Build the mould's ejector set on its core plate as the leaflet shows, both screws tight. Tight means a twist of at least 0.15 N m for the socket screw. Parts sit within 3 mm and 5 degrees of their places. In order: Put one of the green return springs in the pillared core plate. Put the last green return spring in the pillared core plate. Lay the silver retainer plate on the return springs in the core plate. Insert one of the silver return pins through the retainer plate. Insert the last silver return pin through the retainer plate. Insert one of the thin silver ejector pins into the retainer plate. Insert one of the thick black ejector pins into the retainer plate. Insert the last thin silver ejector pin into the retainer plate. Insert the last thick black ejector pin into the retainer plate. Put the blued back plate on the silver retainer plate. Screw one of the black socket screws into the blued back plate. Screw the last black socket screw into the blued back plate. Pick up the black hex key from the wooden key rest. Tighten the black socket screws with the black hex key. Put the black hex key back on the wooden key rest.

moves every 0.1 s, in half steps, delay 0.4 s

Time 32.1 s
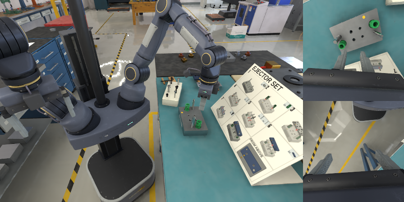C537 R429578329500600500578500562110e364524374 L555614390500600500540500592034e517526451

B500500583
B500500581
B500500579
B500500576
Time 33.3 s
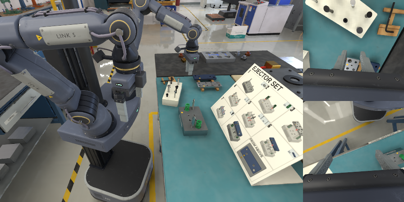C537 R484578347500600500528500596110e406524346 L553614469500600500480500598034e486526498

hold
L514498498500502500500 B500500500
L533498496500506500500
L563500493500512500500
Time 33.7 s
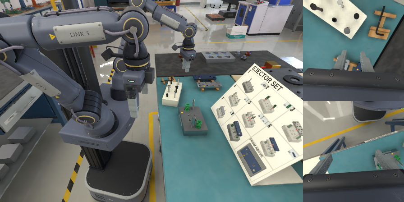C537 R489578350500600500522500597110e411524345 L550614476500600500474500597034e482526501

L584502492500516500540
L601504489499518498540
L603506490501520497540
L596520494501518497540
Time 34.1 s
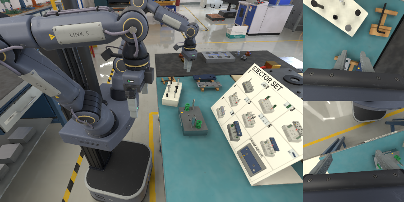C537 R489578350500600500522500597110e411524345 L553614475500600500476500597034e485527501

L588540495500518500540
L572562498500514500540
L552570498501510497540
L529558500501506497540
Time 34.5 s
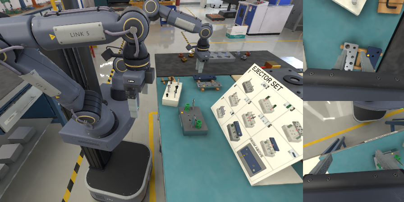C537 R489578350500600500522500597110e411524345 L573615473500600500489500599034e502535498

L511536499499502498530
L501518502
hold
hold
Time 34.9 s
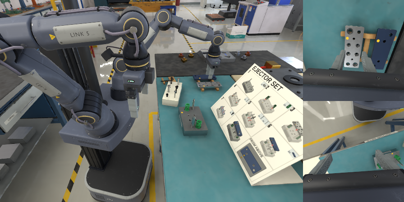C537 R489578350500600500522500597110e411524345 L589626472499600500499500600048e516547494

hold
hold
hold
L499506498
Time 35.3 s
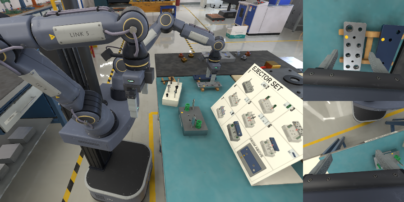C537 R489578350500600500522500597110e411524345 L590632473500600500500500600078e518549494

L501516497500498500500
L501530497
L502538499502496499500
L500536500
L499524498e510516507
L498510501e504510509
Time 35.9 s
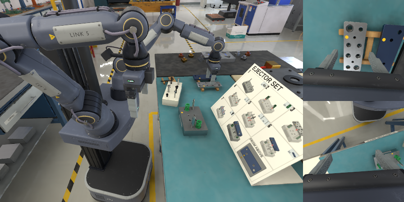C537 R489578350500600500523500597110e411524345 L590633472500600500499500600078e519550494

Le502504504
hold
L499498498500500500460
L497498499500500500460
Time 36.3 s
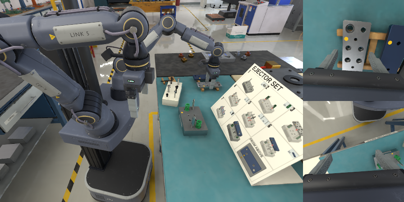C537 R489578350500600500522500597110e411524345 L591640472500600500498500600078e521553494

L497498499500500500460
L498498501500500500460
L499498498498500501460
L499498498498500501490
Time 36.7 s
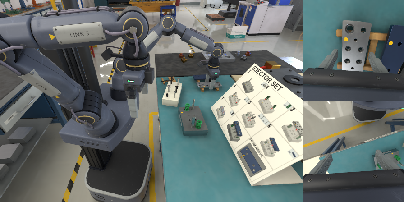C537 R489578350500600500522500597110e411524345 L591641472500600500498500600078e521553495

L500498500500500500490
L498498501500500500490
hold
hold
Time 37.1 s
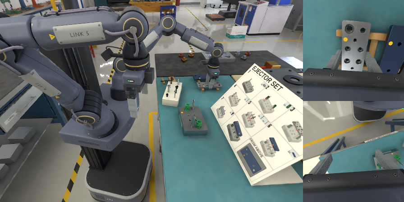C537 R489578350500600500522500597110e411524345 L591641472500600500498500600058e521553495

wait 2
L493478494500504500500
L486454484499510498500
L478422462499522498500
L471400441499534498500
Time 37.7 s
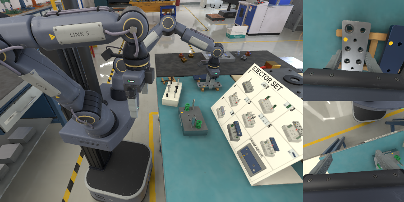C537 R489578350500600500523500597110e411524345 L591641472500600501498499600058e521553494

L464400426500540500500
L461410423500542500500
L455422415500546500500
L450436411500550500500
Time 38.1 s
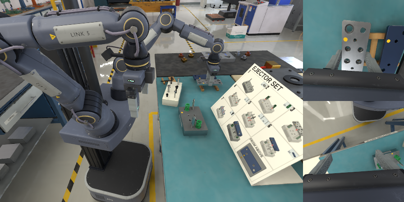C537 R489578350500600500522500597110e411524345 L588631467500600500509500600058e518549494

L444458400500554500500
L440482398500556500500
L440494398498558501500e505500473
L440492398498560501500e511504471
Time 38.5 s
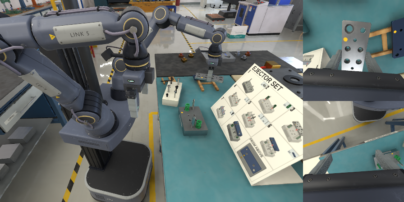C537 R489578350500600500522500597110e411524345 L580614451500600500539500592058e513541490

L440492398500560500500
L443492399500558500500
L441492395500558500500
L442494401500558500500
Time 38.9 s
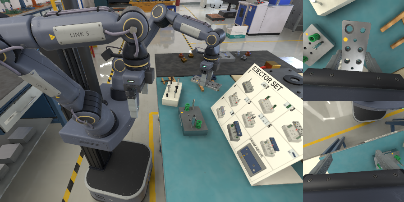C537 R489578350500600500523500597110e411524345 L568611430500600500573500569058e511539484

L443500405500556500500
L452510419497548499500
L467520442497532499500
L482524471500516500500
